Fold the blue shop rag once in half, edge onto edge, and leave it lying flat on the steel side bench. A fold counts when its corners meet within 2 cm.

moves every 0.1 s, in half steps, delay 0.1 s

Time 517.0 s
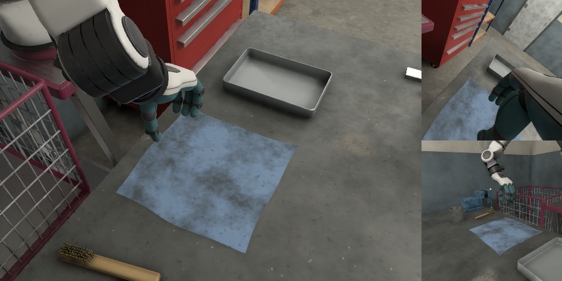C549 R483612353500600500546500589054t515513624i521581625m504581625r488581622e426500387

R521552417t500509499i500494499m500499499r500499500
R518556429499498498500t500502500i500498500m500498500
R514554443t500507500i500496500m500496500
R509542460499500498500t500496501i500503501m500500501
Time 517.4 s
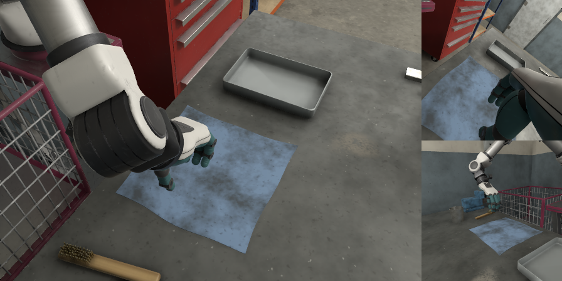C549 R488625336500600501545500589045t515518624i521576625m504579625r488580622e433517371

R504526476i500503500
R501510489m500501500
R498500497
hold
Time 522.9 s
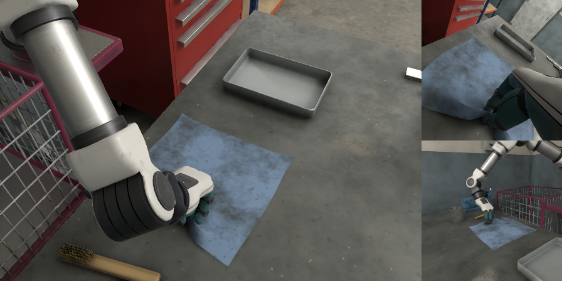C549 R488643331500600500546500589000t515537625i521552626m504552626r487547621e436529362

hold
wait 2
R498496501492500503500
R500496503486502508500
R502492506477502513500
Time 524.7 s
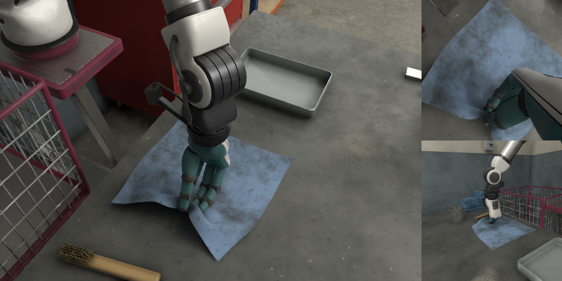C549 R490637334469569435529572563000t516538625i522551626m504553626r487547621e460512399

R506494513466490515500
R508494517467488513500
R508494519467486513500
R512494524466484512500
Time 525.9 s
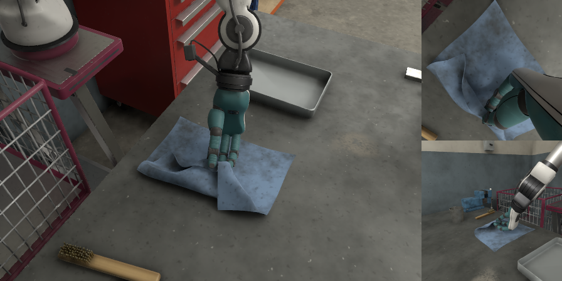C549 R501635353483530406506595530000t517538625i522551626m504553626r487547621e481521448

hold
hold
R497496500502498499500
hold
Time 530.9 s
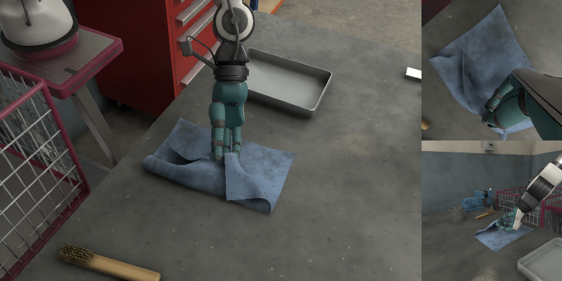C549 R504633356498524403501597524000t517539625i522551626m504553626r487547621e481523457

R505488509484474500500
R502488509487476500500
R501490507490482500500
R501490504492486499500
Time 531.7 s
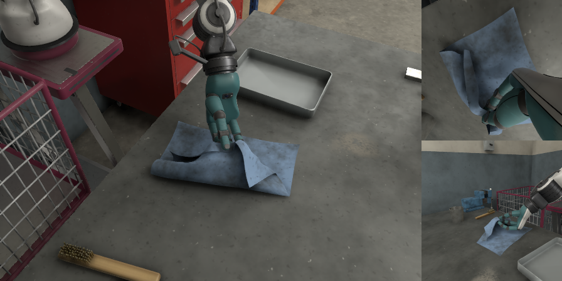C549 R506630359520511403498599511000t518539625i522551626m504553626r487547621e483533476

hold
hold
R496498498
hold
R496496498
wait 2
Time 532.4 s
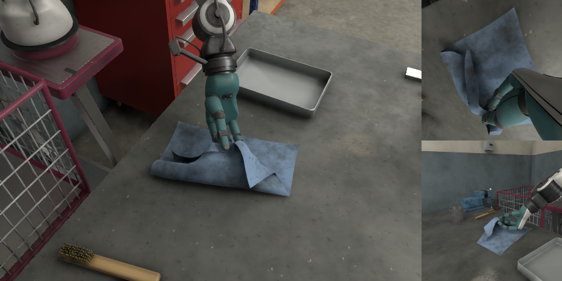C549 R506630358520511403498599511000t518539625i522551626m504553626r487547621e483533476

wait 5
R504498502503506500500
R512500508508514501500
R518500516514522502500
R522500521518530501500
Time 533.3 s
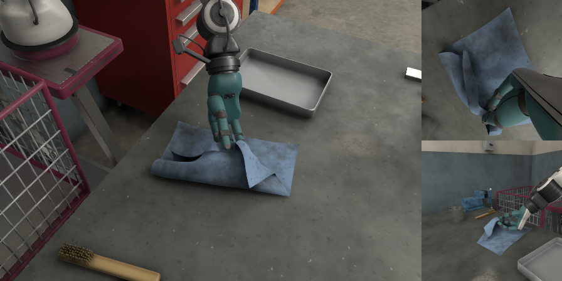C549 R507630359516513402498599513000t518539625i522551626m504553626r487547621e482530473

R523502525523532500500e484454428
R522502528524532498500
R519504531526530497500
R517506530526528497500
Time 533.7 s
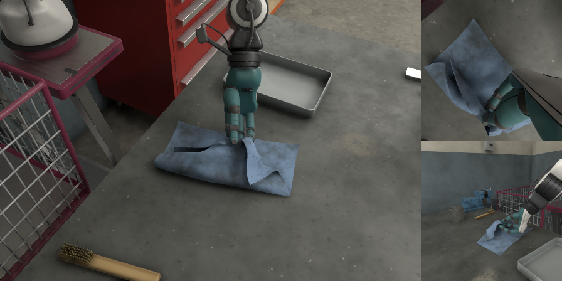C549 R511632364495527404501596527000t518539625i522551626m504553626r487547621e479521460

R512508528525526496500
R508506527523522494500
R505506522521518494500
R502504516515512496500
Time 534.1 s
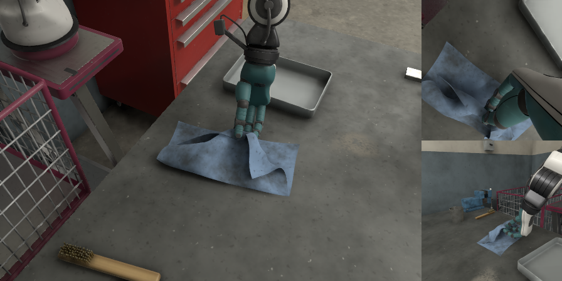C549 R513634371479543412510590542000t518538625i522551626m504553626r487547621e478517449

R500502510509508498500
hold
hold
hold
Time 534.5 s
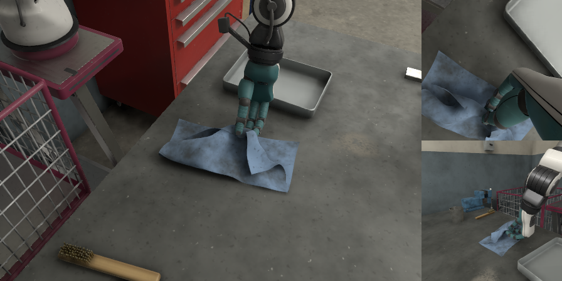C549 R514635374474550417515587548000t518538625i522551626m504553626r487547621e477516445

hold
R498496501i497480491m501489495
R498496504t500525489i498489495m501495497r500505501
Rt498504496i499505499m500507499r500510500
Rt498489499i500515501m500511500r499519500
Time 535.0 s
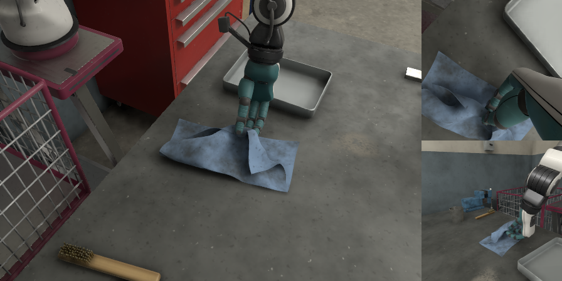C549 R514635374474550417515587548000t517538625i522552626m504553625r487550622e477516445

Rt498486500i499516500m500513500r500516500
R498498501t499485501i500513500m500511501r500511500
R500496510t499494500i500505499m500506500
R505492522t500499500i500501499m500502500
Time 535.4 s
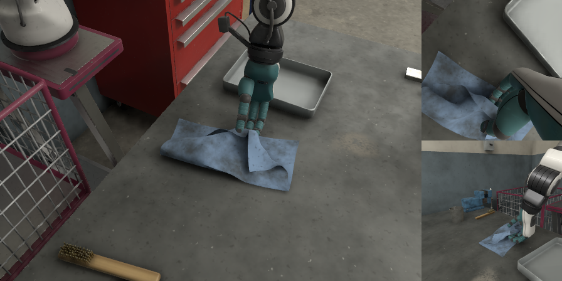C549 R514635375474550417515587548028t515525625i521569626m504568625r487568622e477516445

R510476541
R515460557
R511442555
R506428546
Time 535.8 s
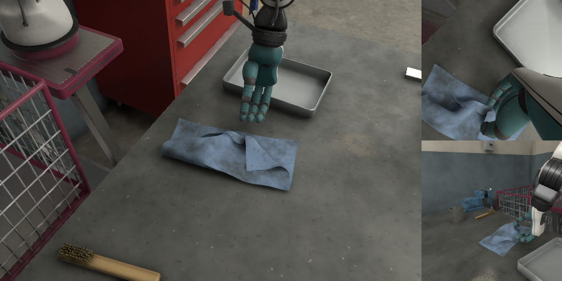C549 R517630384474550417515587548029t515525625i521569625m504569625r487569622e474514450

R498416532506500498500
R492416525510500497500
R485418517515500496500
R484422515519500495500
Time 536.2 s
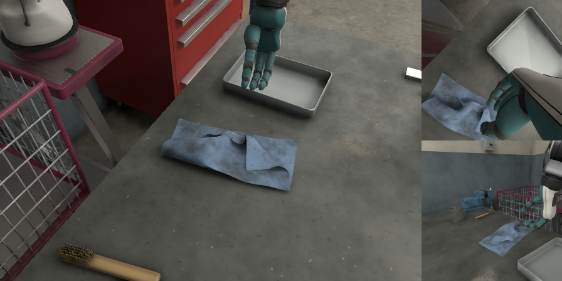C549 R516614391475554420516584552029t515525625i521569625m504569625r487569622e464504452

R483434511519500495500
R485448507515500496500
R492472503507500499500
hold
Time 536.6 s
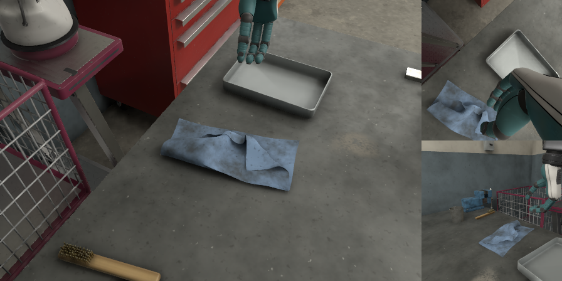C549 R514603393478564426518577561029t515525625i521569625m504569625r487569622e453496447

R497498500
hold
R496496498502502499500t500507500i500496500m500494500r500494500
R495496491506506495500t500511500i500489500m500489500r500489500
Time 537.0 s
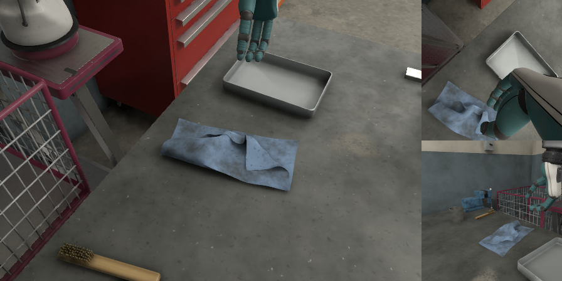C549 R514603393477564427518577561028t515526625i521568625m504568625r487569622e452495446

R495496484509510493500t500506500m500493500r500495500
R496496475516516488500t500505500i500496500m500495500r500495500
R496496470521520481500t500502499m500499500
R494496464522522480500t501509497i500497499m500497499
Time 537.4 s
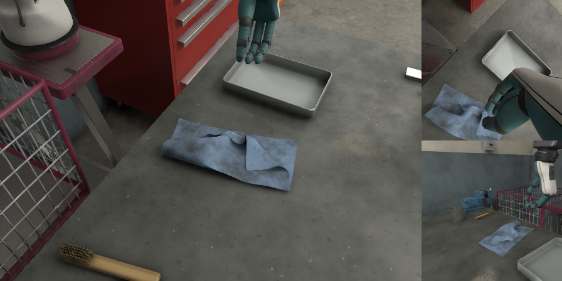C549 R513603390476571434528570566010t515535625i521559625m504559626r487560622e451495443

R491498463524524478500t500503499i500498500m500499500
R493502465522522480500t500507498i500496499m500498499
R491504463522522480500t501510497i500494498m500497499
R493506465523522481500t499495501i500502500m500501500
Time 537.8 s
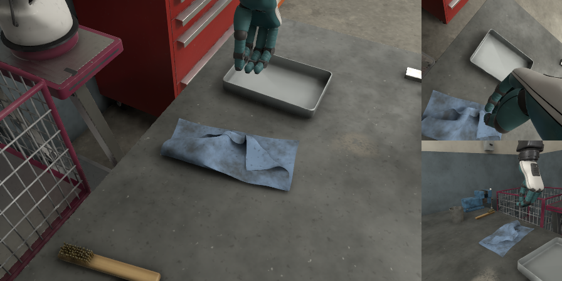C549 R513604384477584450548554569000t516542622i521556624m504557625r487558622e448493434

R491508463525524480500t500497501i500501500m500499500
R493512465524524478500t499493502i500502501m500501501
R491514463524524478500
R490516465522522480500t500497501
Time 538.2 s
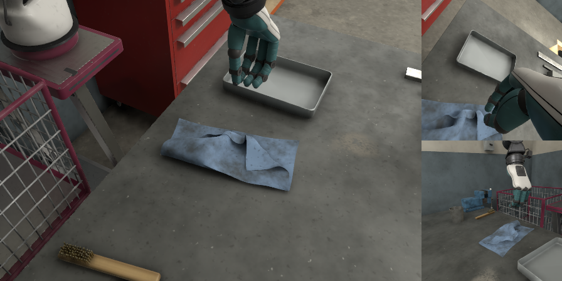C549 R512607377483594469566534567004t515538623i521557625m504557625r487558622e446494424

R491522466522522480500
R490528465522522480500e504518451
R490534465524524478500
R491546463524524478500
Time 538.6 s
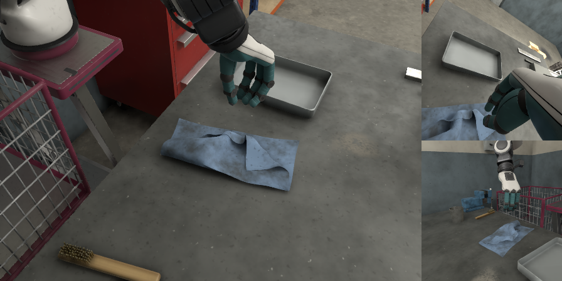C549 R511612371493599487579514559006t515536624i521558625m504557625r487558622e446496414

R490558465522522480500
R490580472519518485500
R492590481513514487500
R496588488507508492500
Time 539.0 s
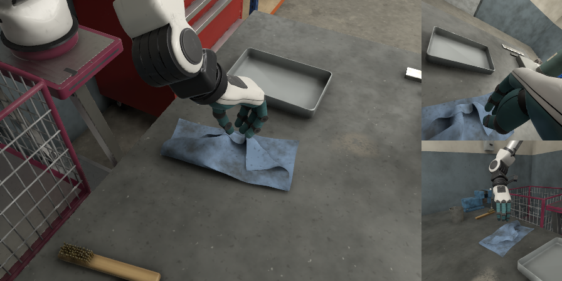C549 R510626365504600502588496548006t515536624i521558625m504557625r487558622e448503401

R495574494
R498552501
R497534500
R497516500
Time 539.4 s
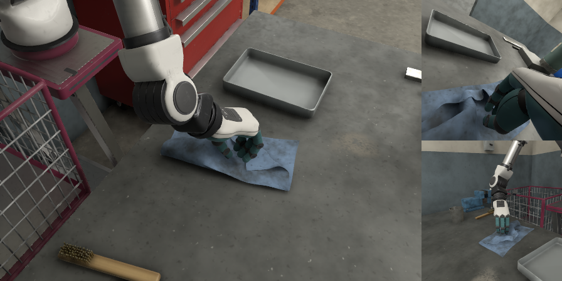C549 R510641364506600503589493546006t515536624i521558625m504557625r487558622e453512391

R497504500
hold
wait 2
Rt500486500i500512500m500513500r501508499
R501498502t500474500i500518500m500522500r500522500
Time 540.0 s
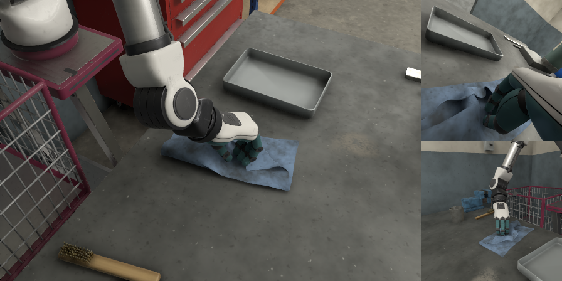C549 R510642364506600503589493546007t515536624i521558625m504558625r487558622e454514390

R504498502t500462499i500527501m500534500r500529501
R505500503t501453495i500534500m500537500r500537500
R502500503t501458491i500526499r501522500
R502500503502500499500t501473490i500514498m500513499r500513499
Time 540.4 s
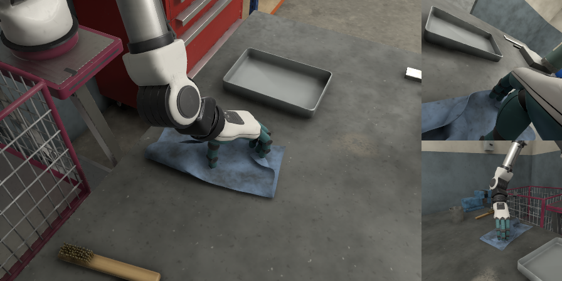C549 R511642365506600503589493546093t515489623i521595626m504599626r487597623e454514391

R504496502t500494497i500507498r500507499
R504496502t501510505i500504499
R505498503t500514507
R504498502t499511505
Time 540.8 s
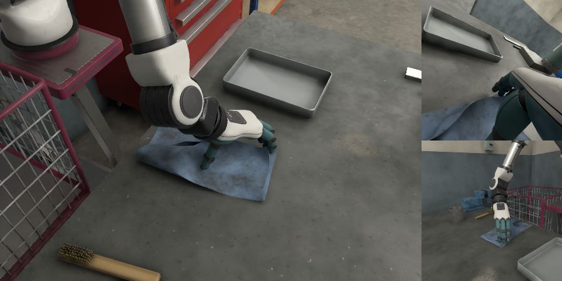C549 R512642365506600504589493546096t516480620i521606624m504606625r488607622e455514391

R504498502
R504500502t499505502
R505500503
R505498503t499504501
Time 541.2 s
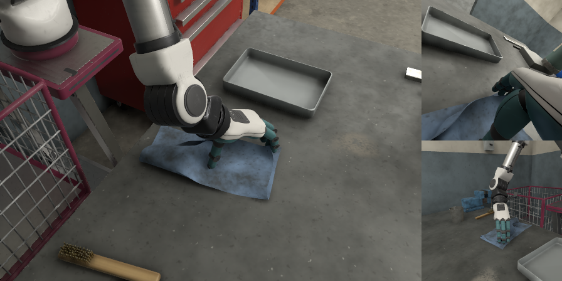C549 R514642366506600504589493546096t515485622i521606624m504606625r488607622e455514391

R504498505t499505502
R502498503
R504498502t500504501
R504498502
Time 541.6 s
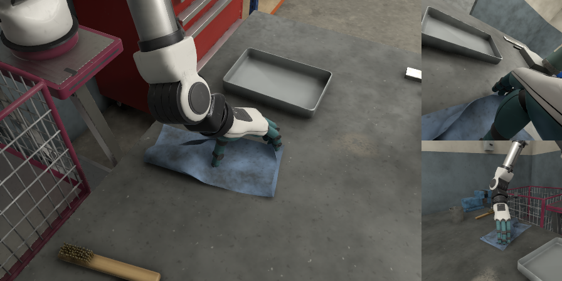C549 R515642367506600503589493546096t514488623i521606624m504606625r488607622e456514392

R504498502t501502501
R502498503
R505498503
R505498503t501502501
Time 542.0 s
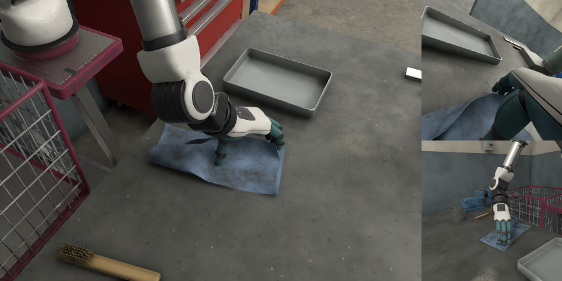C549 R516642368506600504589493546096t514488623i521606624m504606625r488607622e456514392

R504498502
R502498503t501502501
R504498505t501502501
R505498503t501501500
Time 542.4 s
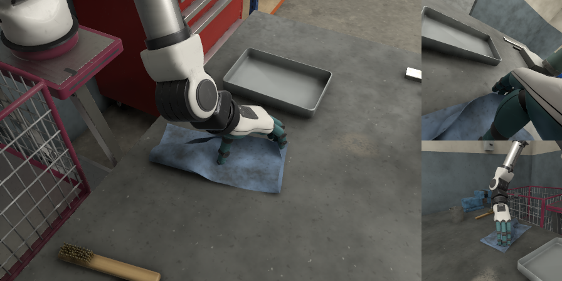C549 R517642368506600503589493546096t515489623i521606624m504606625r488607622e457514392

R504498502
R504498502
R504498505
R505498503
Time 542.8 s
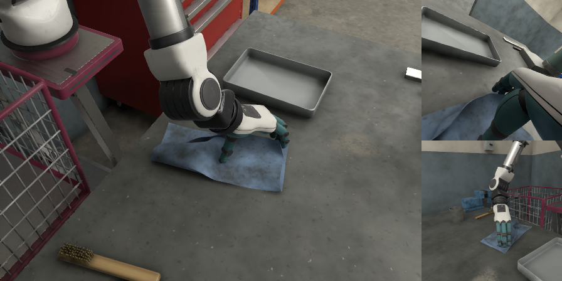C549 R519642369506600504589493546096t516488623i521606624m504606625r488607622e458515393

R504498502
R504498502
hold
hold
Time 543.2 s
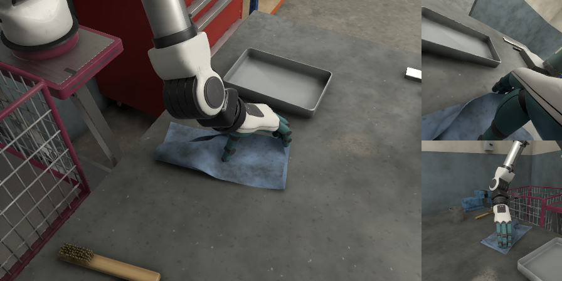C549 R520642370506600504589493546096t516488623i521606624m504606625r488607622e458515393

Rt499501500
Rt499499499
Rt499498499
Rt499497498
R500496500t499497498
R509490505t500499500
R522480511t501502502
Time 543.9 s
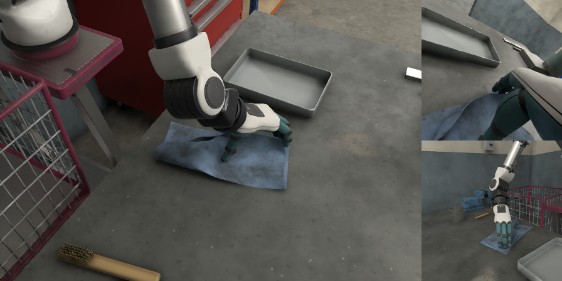C549 R520642370506600504589493546096t514485620i521606624m504606625r488607622e458515393

R531470516t501503502
R535460518
R525444516t500501501
R506432508
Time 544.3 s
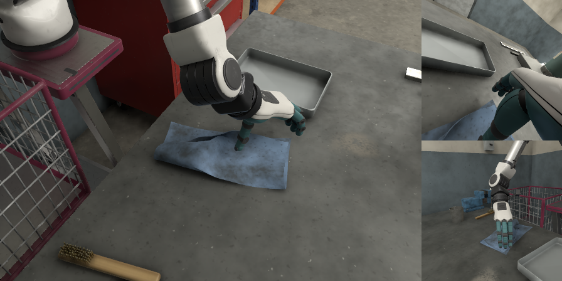C549 R527636373506600504589493546096t515487623i521606624m504606625r488607622e459513397

R482434509
R466442515
R457454519
R455464521
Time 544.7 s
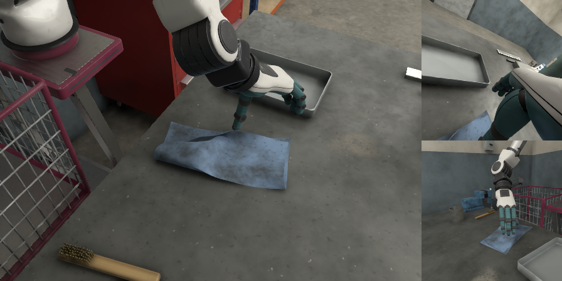C549 R523624376507600503589492546096t515488623i521606624m504606625r488607622e453505403

R460476517
R468484511
R481492505
hold
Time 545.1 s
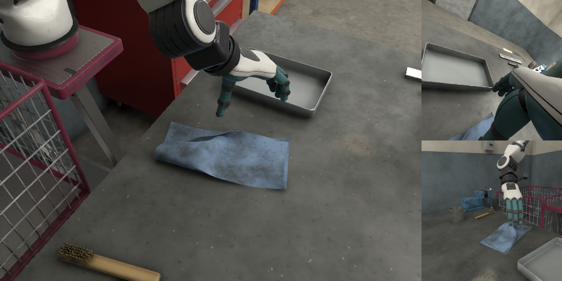C549 R516620379507600504589492546096t515488623i521606624m504606625r488607622e447499407

hold
hold
R490498497500494500500t500513501i500484501m500488500r500488500
R482500494498484501500
R476504489498476501500t500513501i500488500m500488500r500488500
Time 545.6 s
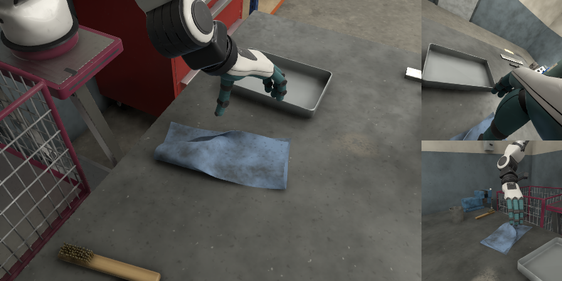C549 R514620379506600503586493550083t515496624i521592625m504597625r488597622e446499406

R473506488498468501500i500488500m500488500r500488500
R472506487498466501500i500487500m500488500r500488500
R469506487498464501500t500503498i500488500m500488500r500488500
R469508487498464501500t500508499i500495500m500488500r500488500
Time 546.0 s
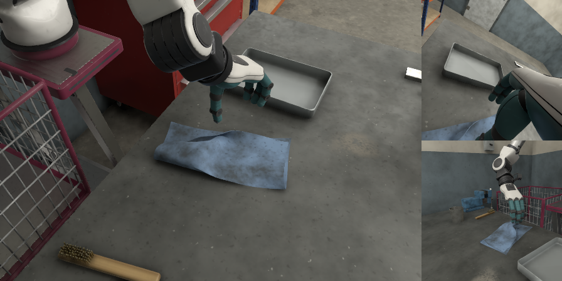C549 R510622376505600503575494566063t515504625i521579625m504584625r488584622e447501403

R470508488498464501500t500511500i500495500m500495500r500495500
R472506487498466501500t500512500m500495500r500495500
R469506487498466501500t500502500i500498500m500498500r500497500
R469506487498466501500t501511499i500492499m500494499r500497500
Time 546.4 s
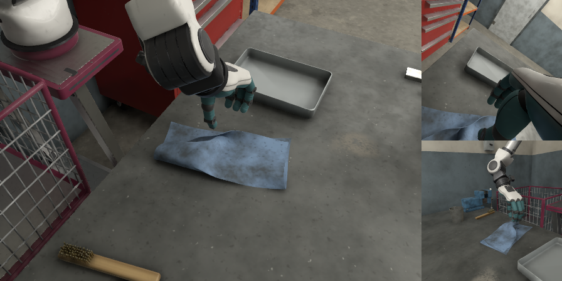C549 R504624374503600503556496583043t515516624i521573625m504575625r488575622e449504399

R469508487498464501500t500504500i500499500m500498500
R470508488498464501500t500504500
R469508487498464501500
R469506487498464501500
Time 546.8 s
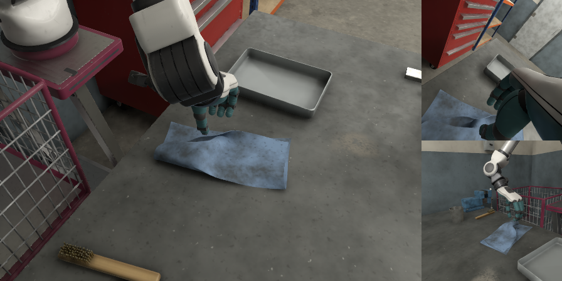C549 R498626371502600502533497594036t515521624i521571625m504572625r488573622e451507396

R469506487498464501500
R470506488497466502500
R470508488497466502500
R473508488498468501500
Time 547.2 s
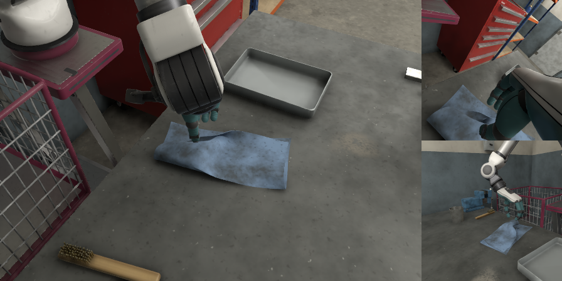C549 R492628369501600501509499600036t515521624i521572625m504572625r488573622e452509394

R476506489498472501500
R480502491498478501500
R482500494498482501500
R489500496500490500500
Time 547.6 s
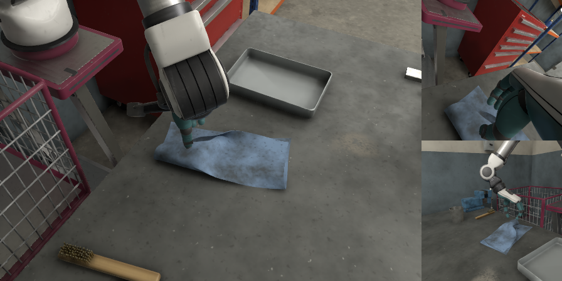C549 R488629367500600500490500599036t515521624i521572625m504572625r488573622e453511393

R494498499500496500500
hold
hold
R503510500
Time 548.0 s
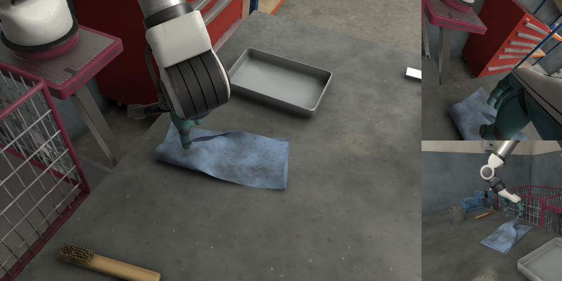C549 R487629366500600500487500599036t515521624i521572625m504572625r488573622e454511393

R507526502
R506546501
R500558500
R497548500
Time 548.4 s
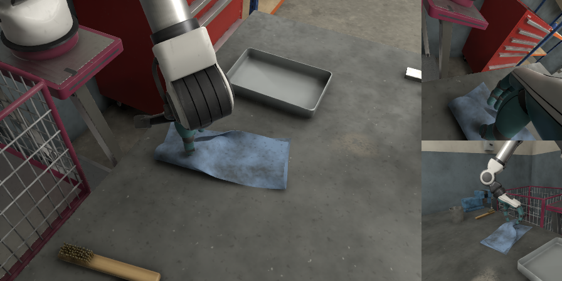C549 R488636367500600500487500599036t515521624i521572625m504572625r488573622e456514391

R497528500
R497510500
Re498504491
hold
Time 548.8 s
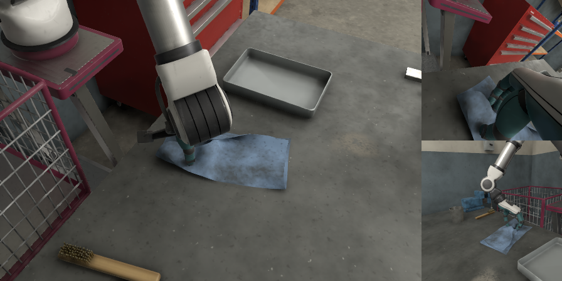C549 R488642367500600500487500599036t515521624i521572625m504572625r488573622e458518389

hold
hold
Rt500494500i500507500m500507500r500506500
R498500501t500482500i500519500m500517500r500514500
R498500504t500472500i500528500m500526500r500527500
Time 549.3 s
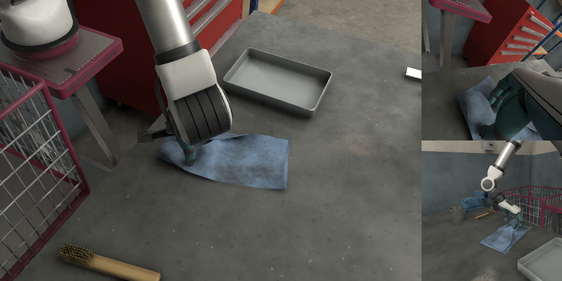C549 R488642367500600500487500599044t515518624i521576625m504576626r488577622e458518388

R498500507t500475499i500525498m500524500
R496500508t500484498i500516498m500524499r500514499
R496502508m500517498r500508499
R498500507i500501500m500512498r500506500
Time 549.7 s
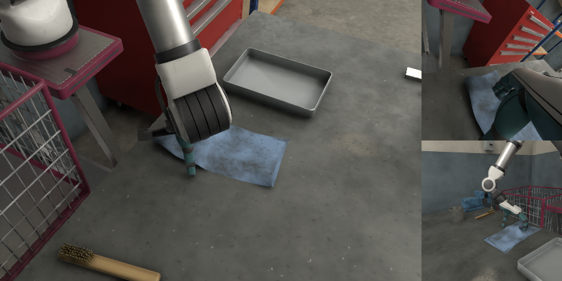C549 R488643368500600500487500599096t515489623i521607624m504610625r488603622e458518388

R498498507m500505499
R498498507m500501500
R495498507m500494501
R495500507m500492501
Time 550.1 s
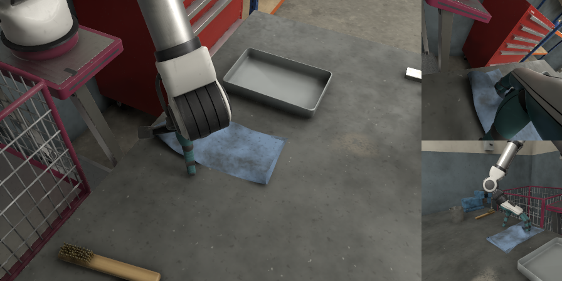C549 R488643370500600500487500599096t515488623i521606624m504615624r487607622e458518389

R496500508m500492501
R498502507m500493501
R497502505i500501500m500494502
R497500505m500495502
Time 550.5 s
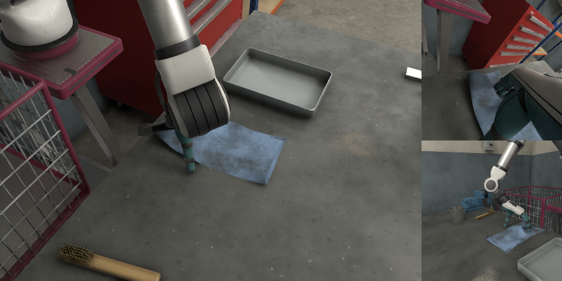C549 R488643371500600501487499599096t515488623i521605624m504608624r487607622e458517389

R497500505
R498502507
R498502507
R498502507
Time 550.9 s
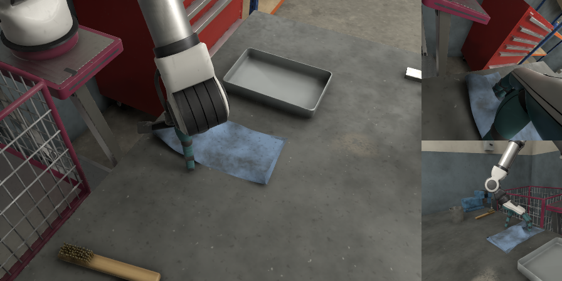C549 R488643373500600501487499599096t515488623i521605624m504604625r487607622e457517390

R497500505m500501501
R496500508
R496500508m500502500
R498502507m500502500
